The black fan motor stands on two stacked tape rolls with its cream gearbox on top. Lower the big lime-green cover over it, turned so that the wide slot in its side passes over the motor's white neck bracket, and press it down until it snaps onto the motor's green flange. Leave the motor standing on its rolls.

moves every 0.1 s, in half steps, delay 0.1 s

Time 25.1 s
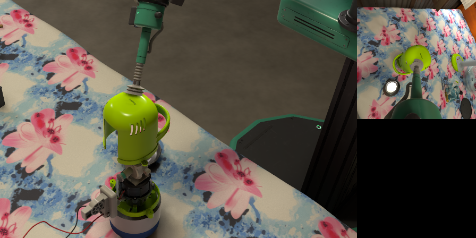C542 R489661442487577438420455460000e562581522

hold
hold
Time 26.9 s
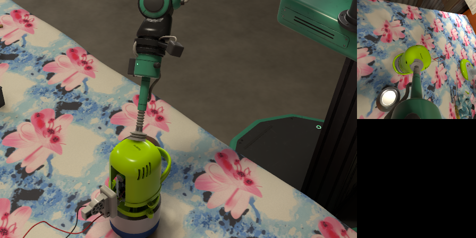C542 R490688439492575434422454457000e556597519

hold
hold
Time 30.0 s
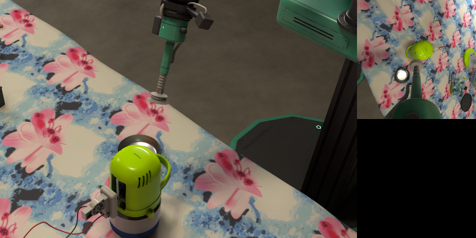C542 R500674454485589457423462449040e569575522

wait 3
R502498504
hold
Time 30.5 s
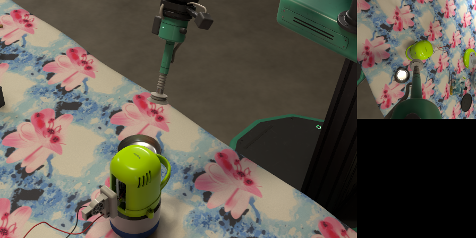C542 R500674454485589457423462449040e569575522

R502498501
hold
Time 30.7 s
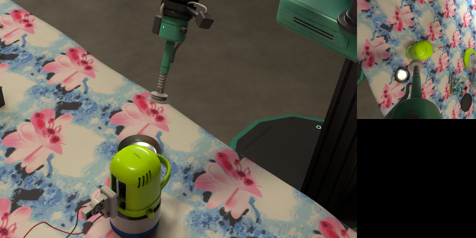C542 R500673454485589457423462449040e569575523

hold
hold
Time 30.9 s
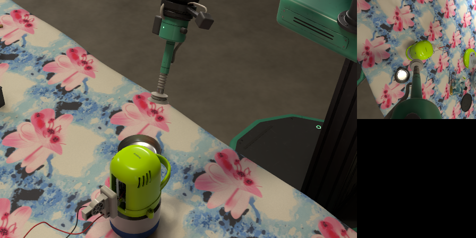C542 R500674454485589457423462449040e569575522

R501498503
hold
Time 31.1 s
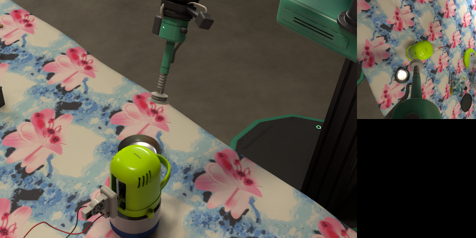C542 R500674454485589457423462449040e569575522

hold
hold
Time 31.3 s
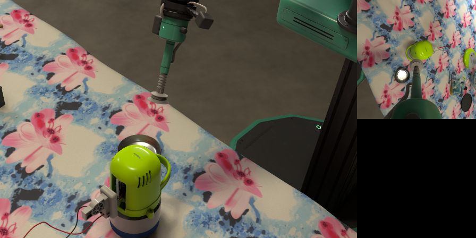C542 R500673454485589457423462449040e569575522

done
